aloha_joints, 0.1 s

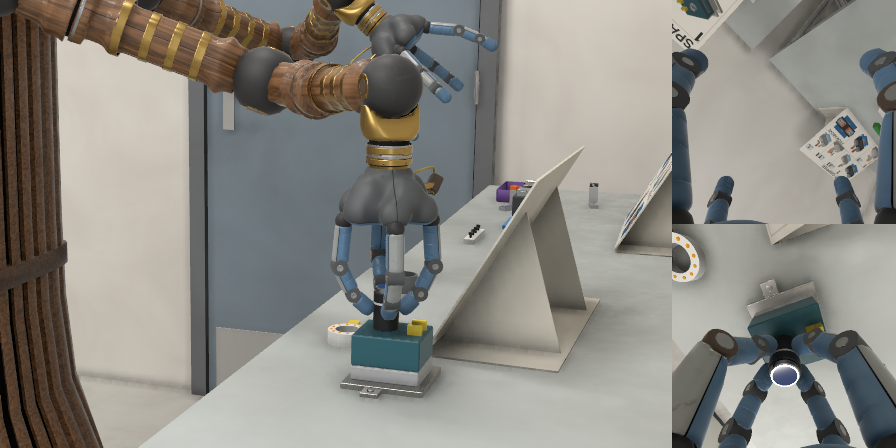R joints -27 69 82 83 113 95 -166, 755 -391 959, 0 0 -100, 39 -92 0, 30, tips 0 -24 180, 25 0 180, 0 26 179, -24 0 179. L joints 67 71 -81 135 -144 88 -119, 707 302 1188, 77 7 -64, -64 -3 -77, 195, tips 0 110 179, 110 0 179, 0 -110 179, -110 0 179. Torso joints 400. Camera 1080 -1786 1341, -27 94 -19, 96 28 2
[1.172, 1.242, -1.413, 2.357, -2.518, 1.539, -2.079, 1.00, 0.000, 0.110, 0.179, 0.110, 0.000, 0.179, 0.000, -0.110, 0.179, -0.110, 0.000, 0.179, -0.475, 1.202, 1.425, 1.451, 1.965, 1.662, -2.903, 0.15, 0.000, -0.024, 0.180, 0.025, 0.000, 0.180, 0.000, 0.026, 0.179, -0.024, 0.000, 0.179, 0.400]

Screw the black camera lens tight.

[1.172, 1.242, -1.413, 2.357, -2.518, 1.539, -2.079, 1.00, 0.000, 0.110, 0.179, 0.110, 0.000, 0.179, 0.000, -0.110, 0.179, -0.110, 0.000, 0.179, -0.479, 1.212, 1.441, 1.454, 1.950, 1.649, -2.770, 0.07, 0.000, -0.015, 0.174, 0.010, -0.001, 0.171, 0.000, 0.010, 0.172, -0.008, 0.000, 0.171, 0.400]
